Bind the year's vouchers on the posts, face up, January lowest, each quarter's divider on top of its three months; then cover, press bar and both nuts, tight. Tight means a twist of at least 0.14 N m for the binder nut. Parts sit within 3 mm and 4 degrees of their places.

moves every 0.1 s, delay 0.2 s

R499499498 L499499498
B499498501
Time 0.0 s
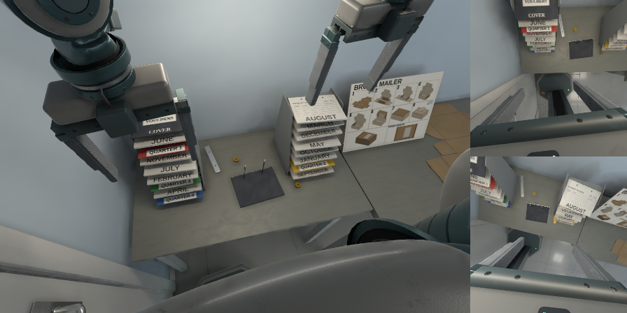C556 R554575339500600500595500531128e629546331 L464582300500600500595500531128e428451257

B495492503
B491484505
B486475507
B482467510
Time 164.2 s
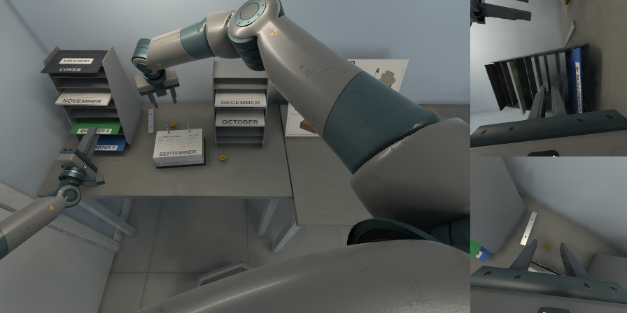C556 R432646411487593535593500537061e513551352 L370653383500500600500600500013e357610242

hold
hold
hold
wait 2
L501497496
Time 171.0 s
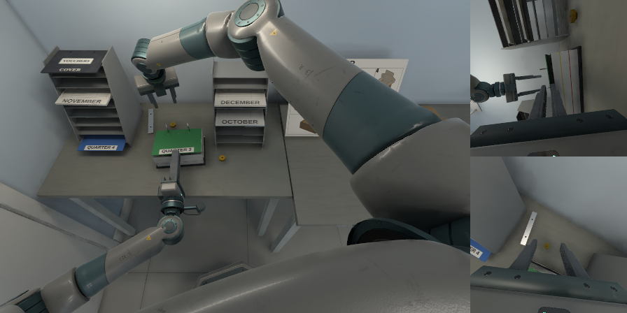C556 R432646411487593535593500537061e512551352 L448657358491500600500600500013e389640240

L501499494
hold
hold
hold
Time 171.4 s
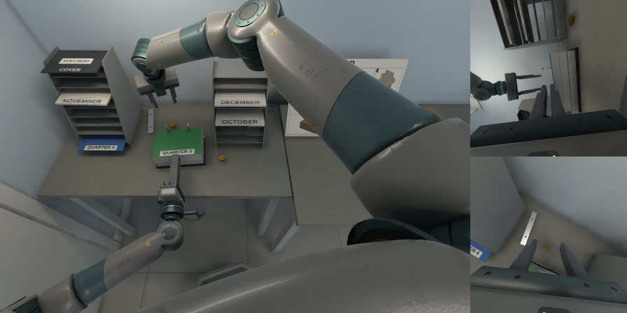C556 R432646411487593535593500537061e512552352 L448657355491500600500600500009e388641237

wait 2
L521495503500501500505e512504512
L541490506500502500503
L557486509
L560486510500502500500e540512525
L560486511500503500500
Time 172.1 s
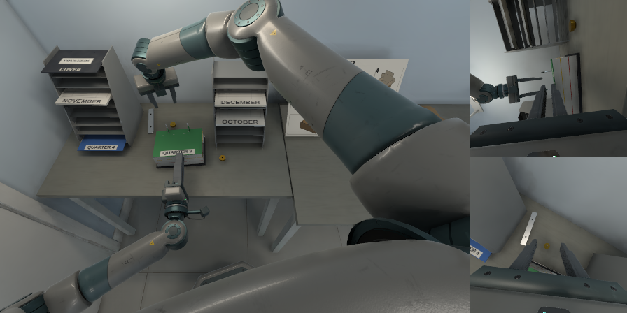C556 R432646411487593535593499537061e513551352 L454656356492500600500600500012e392642240

L559486511
L558486510500503500500
L559486509500503500503e543504524
L559486510500504500500
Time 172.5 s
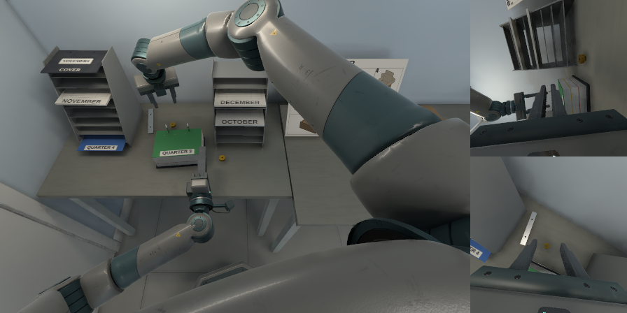C556 R432646411487593535593500537061e512551352 L475651360495500600500600500012e406646248

L557486512500504500504
L548489516
L536491521500502500500
L521494527e520492525
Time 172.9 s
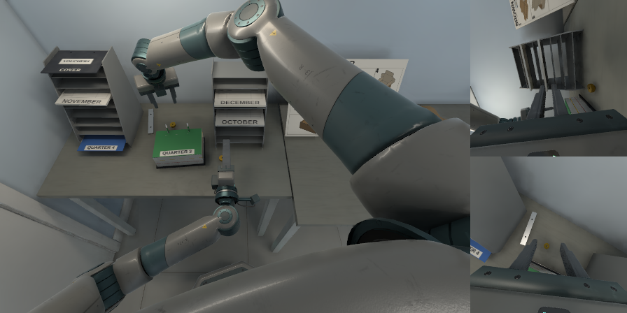C556 R432646411487593535593500537061e512552352 L495647364498500600500600500016e422648255

L510496530
L503498529
L501498526
L500498521
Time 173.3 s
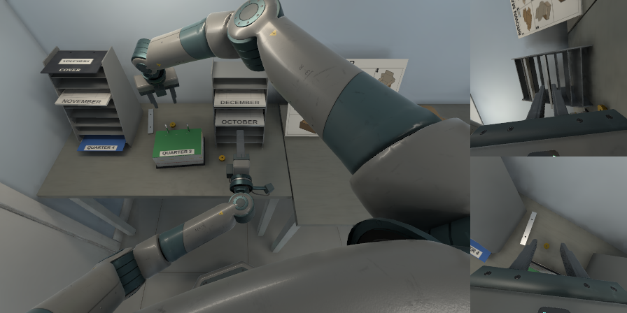C556 R432646411486593535593500537061e512552352 L505644374500500600500600500016e432645265

L500498519
L500498517
L500499516
L500499511
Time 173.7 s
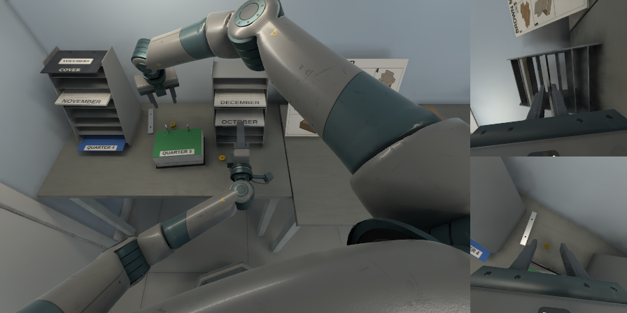C556 R432646411486593535593500537061e512551352 L505644381500500600500600500016e433643268

hold
hold
hold
hold
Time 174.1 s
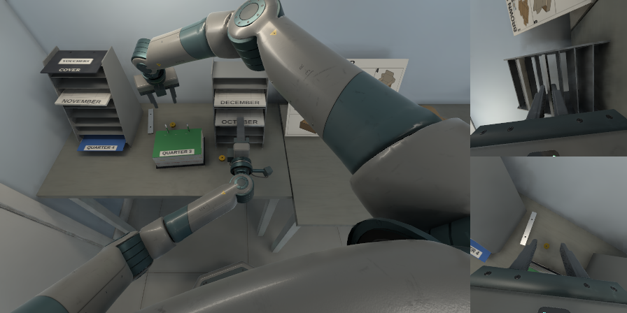C556 R432646411486593535593500537061e512551352 L505644386500500600500600500016e434642271

hold
L499499499
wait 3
L500500499500500500484
hold
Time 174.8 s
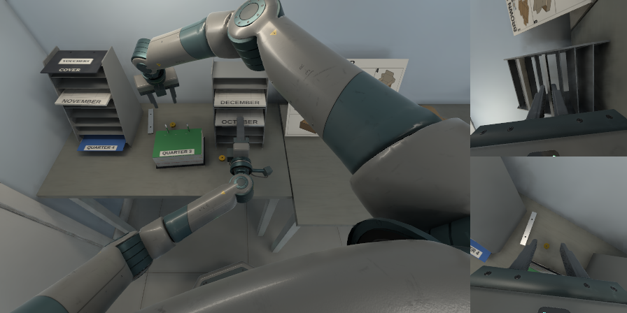C556 R432646411486593535593500537061e512551352 L505644386500500600500600500016e434642271

hold
L500499499
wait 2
L499497494
L499496488
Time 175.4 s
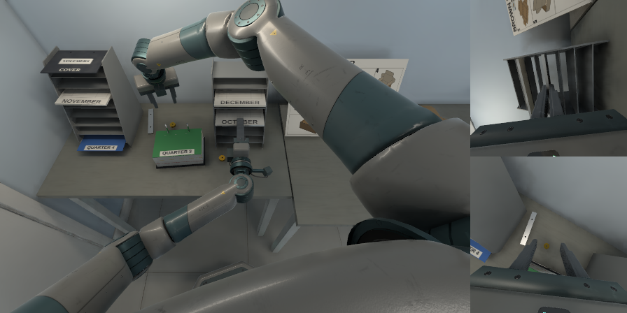C556 R432646411486593535593500537061e512551352 L505644386500500600500600500006e434642271

L500496473e491506488
L500497460
L500498451
L499498449
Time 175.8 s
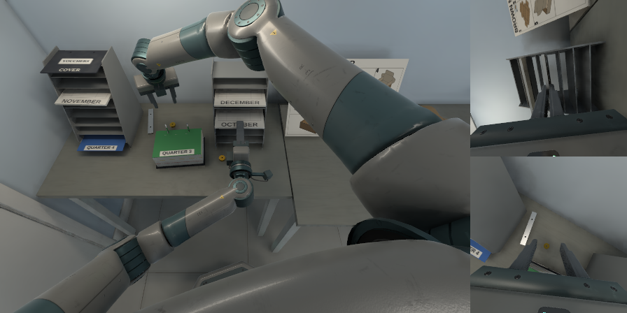C556 R432646411486593535593500537061e512551352 L504644380500501600500600499006e433643269

L496498450e487511471
L491498453
L475500462501498500500
L459502472501497500500
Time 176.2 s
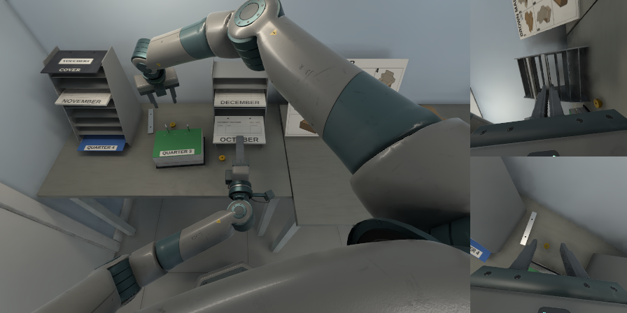C556 R432646411486593535593500537061e512551352 L503644363500501600500600499006e429648258

L447504478501496501500e456499477
L443504481501496501500
L442504481501496500500
L443503483501496500500e455491476
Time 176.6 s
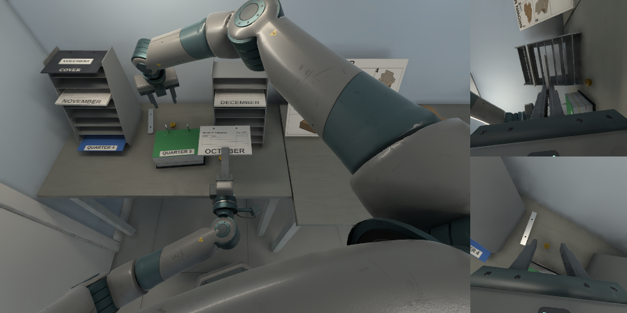C556 R432646411486593535593500537061e512552352 L489645353497501600500600499006e418649249

L446502488501497500500
L449501496501497500500
L456501506
L463501514e474487503
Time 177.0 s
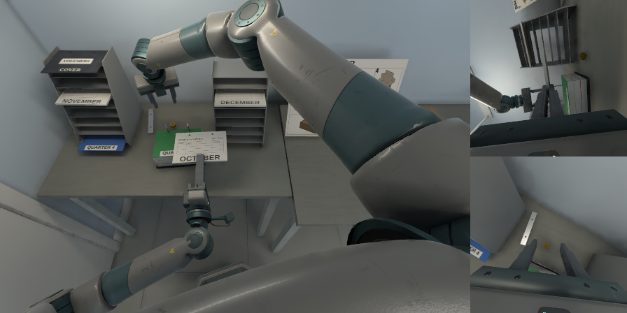C556 R432646411486593535593500537061e512552352 L467646348493500600500600500006e398645239

L469500522
L471500527500499500500
L473499531
L476500530e488488517
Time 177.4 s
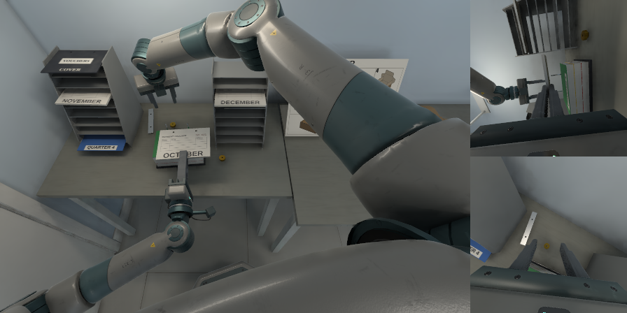C556 R432646411487593535593500537061e512552352 L456647353492500600500600500006e391642240

L483499523
L490499514
L496499506
hold
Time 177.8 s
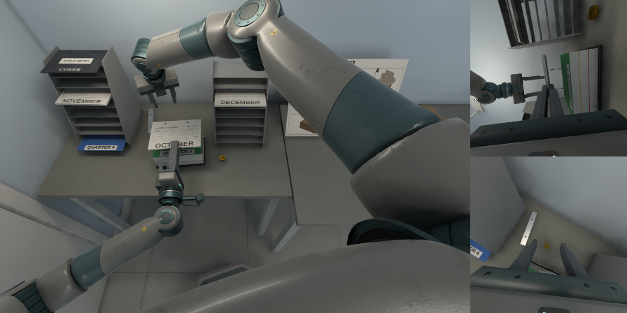C556 R432646411487593535593500537061e512551352 L448647363492500600500600500006e387638245

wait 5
L501498499
hold
L502498499
L502498500
hold
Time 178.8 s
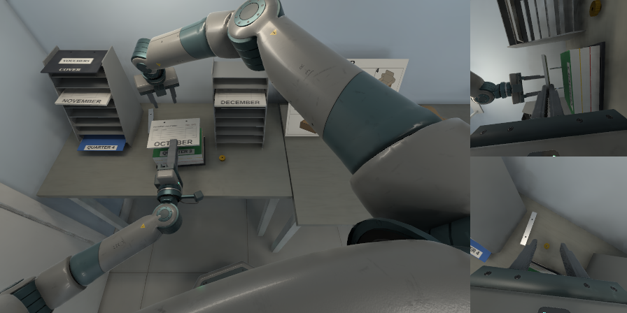C556 R432646411487593535593500537061e512551352 L448647364492500600500600500006e387637245

hold
hold
L501500500
L501501501
L501503500
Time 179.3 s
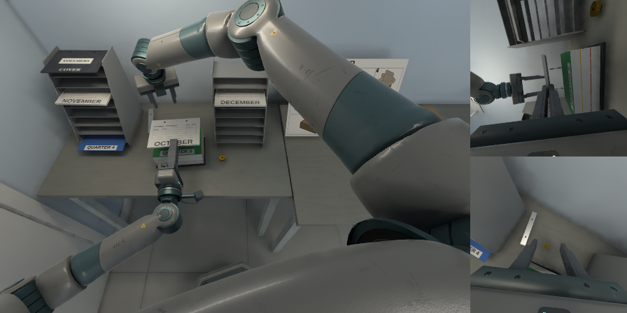C556 R432646411487593535593500537061e512551352 L448647364491500600500600500006e387637246

L501504500
L501504499
L500504499
L500504499
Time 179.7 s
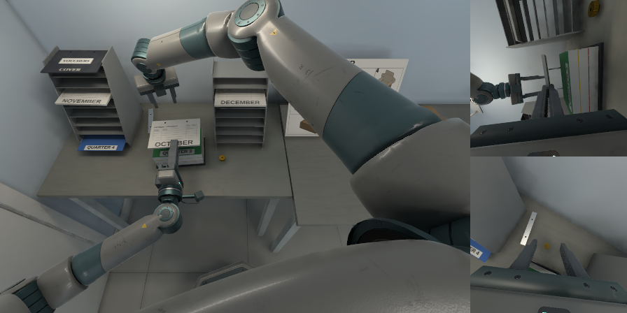C556 R432646411487593535593500537061e512551352 L448648365492500600500600500006e387638246

L501505499
L501505499
L501504499
L501502500
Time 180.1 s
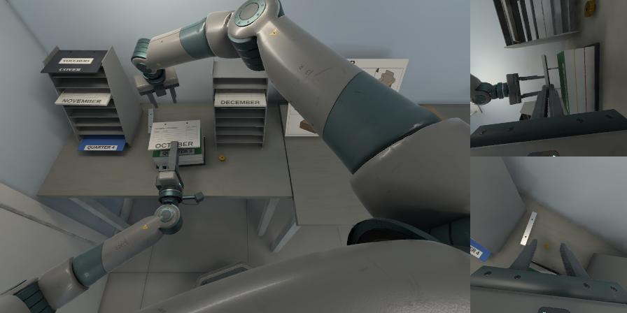C556 R432646411487593535593500537061e512551352 L448650365491500600500600500006e388638245

hold
hold
hold
L501503499500500501514
L501507498500500501506
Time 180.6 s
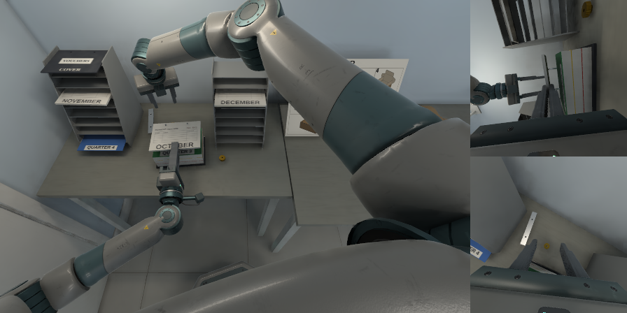C556 R432646411487593535593500537061e512551352 L448652365491500600500600500006e388639245

L501510498
L501509498501500500500
L501506498
hold
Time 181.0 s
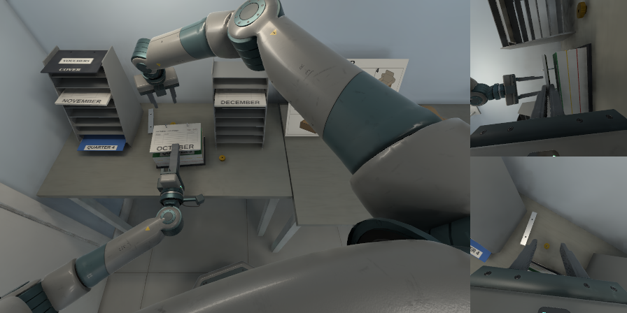C556 R432646411487593535593500537061e512551352 L448655364492500600500600500012e389639244

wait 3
L501499499
hold
hold
L502499494
L502499488500500500505
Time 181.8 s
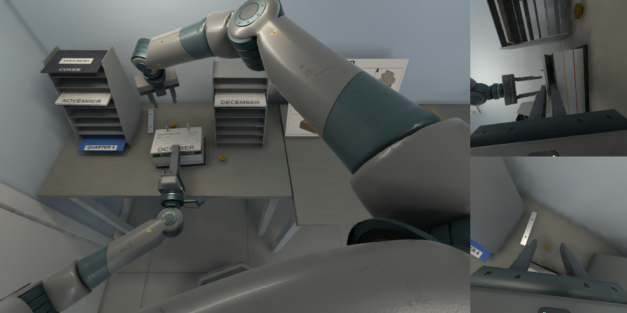C556 R432646411487593535593500537061e512551352 L448656364491500600500600500012e389640244

L502499484e497499493
L502499483
L503499484
L502499485
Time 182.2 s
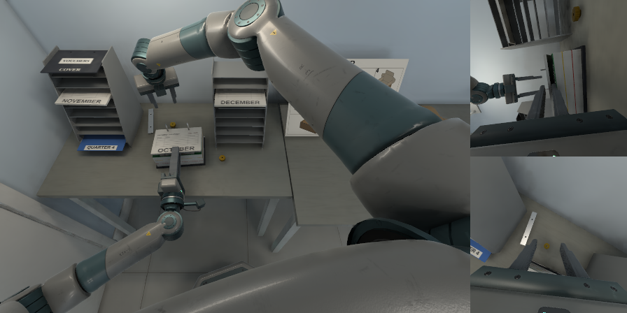C556 R432646411487593535593500537061e512551352 L448656361491500600500600500017e389640242

L501499489
L501499494500500500503
hold
L501499500500500500495
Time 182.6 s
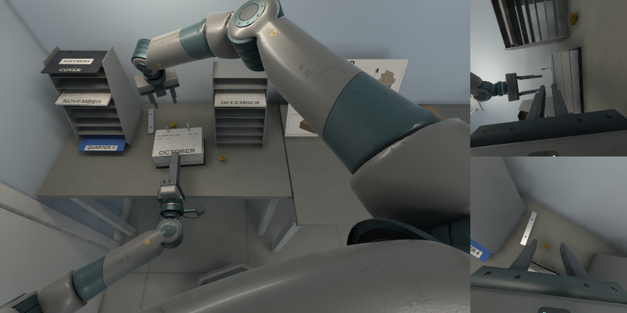C556 R432646411487593535593500537061e512552352 L448656356491500600500600500017e388640239

hold
hold
hold
hold
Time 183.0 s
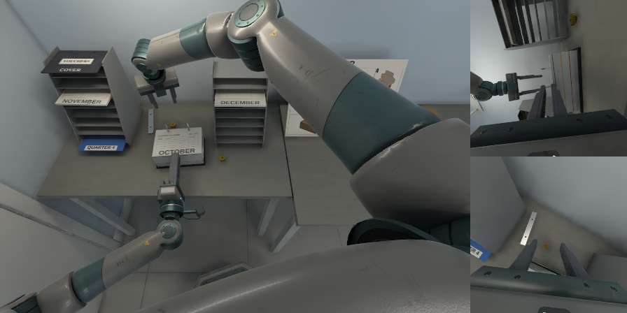C556 R432646411487593535593500537061e512552352 L448656356492500600500600500015e388640238

hold
hold
L501500500
hold
hold
L501499499
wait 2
L482492502
L462485505500501500500e467479498
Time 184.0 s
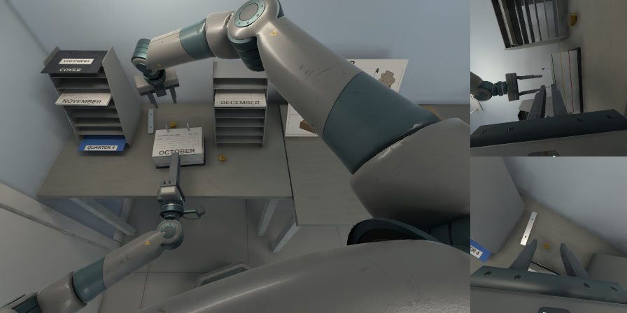C556 R432646411487593535593500537061e512552352 L448656356492500600500600500015e388640238

L445479507500502500500
L442478507500503500500
L442477508500503500500
L443478508501503500500e458464492
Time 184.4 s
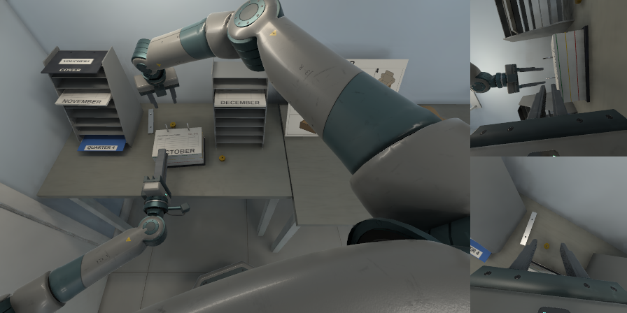C556 R432646411487593535593500537061e512552352 L433651358493500600500600500015e375632236

L443478508
L443479508500502501500
L443478509500502501500
L443478508500503500504
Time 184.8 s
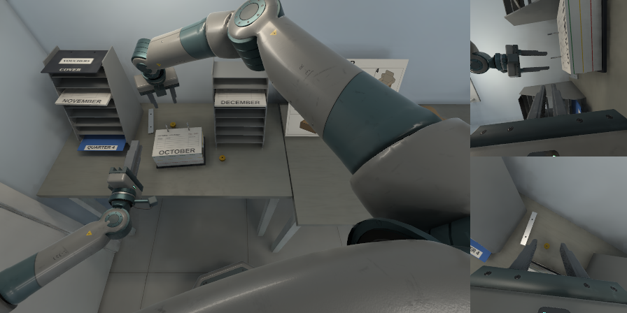C556 R432646411487593535593499537061e513551352 L415644361496500600500600500015e364622234

L443478507500503500500e474466489
L443478507500502500497
L442477508500502500500
L444478509500502500500
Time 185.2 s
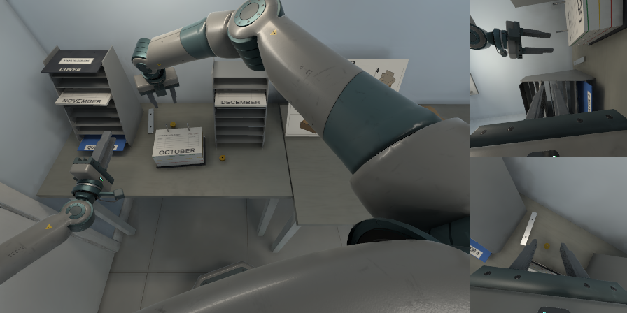C556 R432646411487593535593499537061e513551352 L395637364500500600500600500017e354610229

L449480513500502501500e488478498
L458484517500502501500
L471488523
L483493527
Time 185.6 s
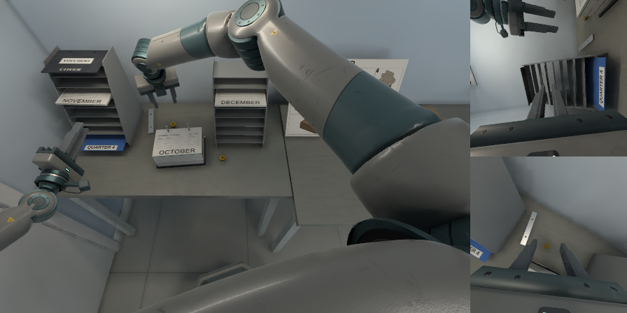C556 R432646411487593535593499537061e513551352 L375630368502500600500600500016e347600226

L494496531
L499497534
L502498532
L502498529
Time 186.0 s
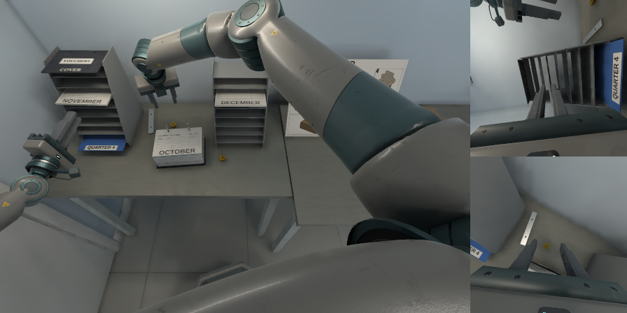C556 R432646411487593535593499537061e513552352 L369628378503500600500600500016e348600231

L503499524
L502498521e507503522
L502499518
L502499517
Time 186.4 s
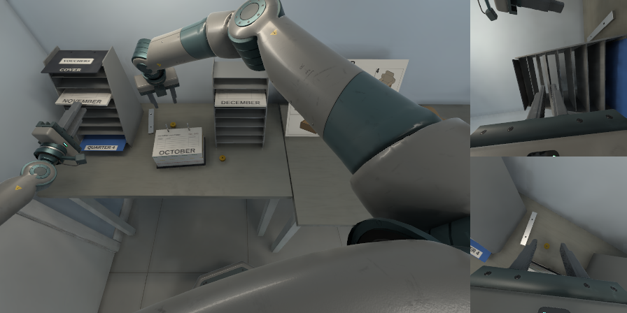C556 R432646411487593535593499537061e513551352 L369628389503499600500600501016e351603240

L502499511
hold
hold
hold
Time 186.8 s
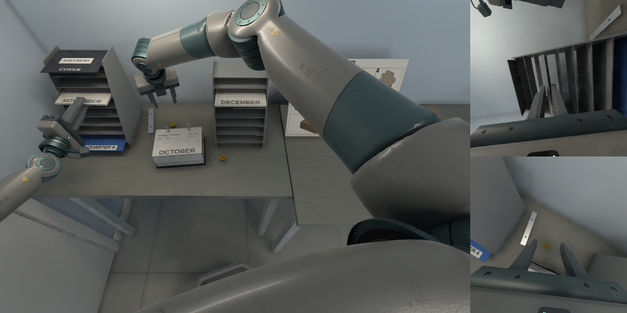C556 R432646411487593535593500537061e513551352 L370628394503500600500600500016e353604246

hold
hold
hold
L502497499
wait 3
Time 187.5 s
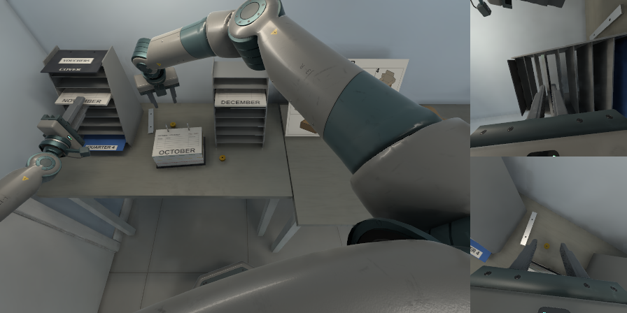C556 R432646411487593535593500537061e513551352 L370628394503500600500600500016e354603246

L502498500500500500484
hold
hold
hold
hold
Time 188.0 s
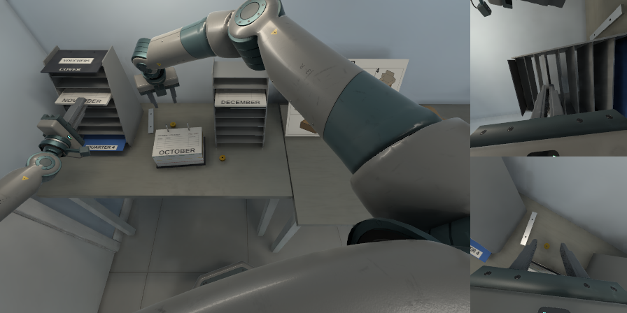C556 R432646411487593535593500537061e513551352 L370627394503500600500600500006e353603246

hold
L501496495
L501495489
L501495475
L502495462
L501496452
